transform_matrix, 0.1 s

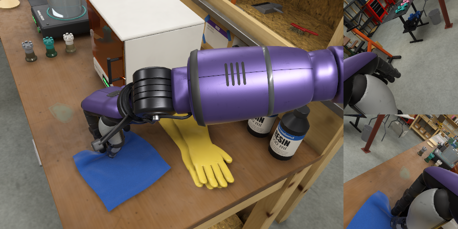R 696 -856 908, 3 -2 -100, 84 -55 3, 1, tips 26 61 217, 37 89 220, 7 88 219, -22 90 213, -48 92 191. L 768 -15 1038, 0 0 -100, -100 0 0, 168, tips 26 19 216, 37 -182 218, 7 -183 219, -22 -184 213, -49 -181 180. Camera 432 -368 1582, 13 -70 -70, -96 -26 8
right matrix: 0.546 0.837 0.025 0.696 0.838 -0.546 -0.018 -0.856 -0.001 0.031 -1.000 0.908; gripper: 0.001; thumb: 0.026 0.061 0.217; index: 0.037 0.089 0.220; middle: 0.007 0.088 0.219; ring: -0.022 0.090 0.213; little: -0.048 0.092 0.191
left matrix: 0.001 -1.000 -0.001 0.768 -1.000 -0.001 0.000 -0.015 0.000 0.001 -1.000 1.038; gripper: 0.168; thumb: 0.026 0.019 0.216; index: 0.037 -0.182 0.218; middle: 0.007 -0.183 0.219; ring: -0.022 -0.184 0.213; little: -0.049 -0.181 0.180

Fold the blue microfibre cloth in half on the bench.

right matrix: 0.549 0.836 0.022 0.693 0.836 -0.548 -0.018 -0.857 -0.003 0.028 -1.000 0.905; gripper: 0.000; thumb: 0.029 0.089 0.208; index: 0.036 0.075 0.213; middle: 0.008 0.081 0.215; ring: -0.022 0.088 0.213
left matrix: 0.002 -1.000 0.000 0.768 -1.000 -0.002 0.000 -0.015 0.000 0.000 -1.000 1.038
